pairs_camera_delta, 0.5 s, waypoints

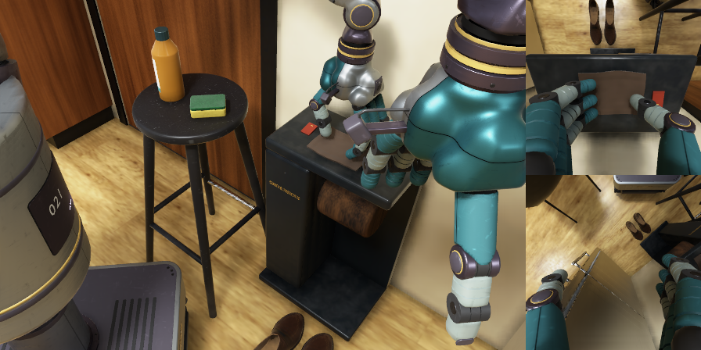R 203 75 556, 1 73 68, -9 -68 73, 202, tips 0 -119 232, 37 116 235, 0 116 235, -37 116 235. L 214 -105 1188, 0 73 68, -77 -44 47, 72, tips 0 52 232, 37 -49 235, 0 -49 234, -37 -49 234. Camera 781, -1 -73 -68

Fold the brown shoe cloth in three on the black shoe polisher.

R: position x=+0 y=+0 z=+0 rotation rx=+0.0 ry=+0.0 rz=+0.0 thumb thumb_x=+0 thumb_y=+0 thumb_z=+0 index index_x=+0 index_y=+0 index_z=+0 middle middle_x=+0 middle_y=+0 middle_z=+0 ring ring_x=+0 ring_y=+0 ring_z=+0 | L: position x=+0 y=+4 z=+5 grip=+1 thumb thumb_x=+0 thumb_y=+1 thumb_z=+0 index index_x=+0 index_y=+0 index_z=+0 middle middle_x=+0 middle_y=+0 middle_z=+0 ring ring_x=+0 ring_y=+0 ring_z=+0
